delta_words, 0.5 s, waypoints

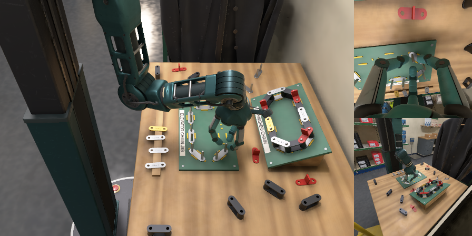R 151 699 606, -6 99 -9, -56 -11 -82, 21, tips 0 -19 152, 16 10 152, -16 9 152. Base. Camera 752, 0 70 71, 100 -1 0

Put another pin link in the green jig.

R right 14 up 32 away 53 ccw 5 open 1t500500500i500501500m500500500 B500500500
